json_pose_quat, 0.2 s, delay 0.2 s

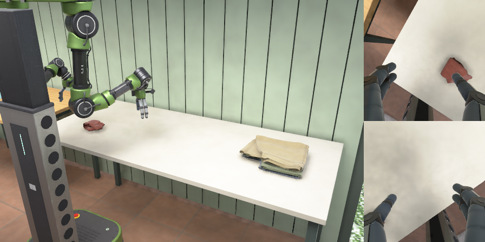R 376 -291 192, 0 0 -100, -63 -78 -1, 113, tips 0 -66 146, 12 64 147, -12 64 147. L 376 258 183, 3 10 -99, 49 -87 -7, 112, tips 0 65 146, 12 -64 147, -12 -64 147. Base. Camera -1003 -1319 856, 80 45 -39, 48 -88 -2
{"right": {"position": [0.376, -0.291, 0.192], "rotation": [0.003, -0.943, 0.334, -0.001], "gripper": 0.113, "thumb": [0.000, -0.066, 0.146], "index": [0.012, 0.064, 0.147], "middle": [-0.012, 0.064, 0.147]}, "left": {"position": [0.376, 0.258, 0.183], "rotation": [0.046, -0.966, -0.253, -0.026], "gripper": 0.112, "thumb": [0.000, 0.065, 0.146], "index": [0.012, -0.064, 0.147], "middle": [-0.012, -0.064, 0.147]}, "base": [0.000, 0.000, 0.000]}

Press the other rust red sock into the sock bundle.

{"right": {"position": [0.381, -0.297, 0.218], "rotation": [0.001, -0.943, 0.334, 0.001], "gripper": 0.126, "thumb": [0.000, -0.073, 0.145], "index": [0.012, 0.072, 0.147], "middle": [-0.012, 0.072, 0.146]}, "left": {"position": [0.385, 0.267, 0.216], "rotation": [-0.017, -0.959, -0.262, -0.104], "gripper": 0.126, "thumb": [0.000, 0.073, 0.146], "index": [0.012, -0.073, 0.147], "middle": [-0.012, -0.073, 0.147]}}
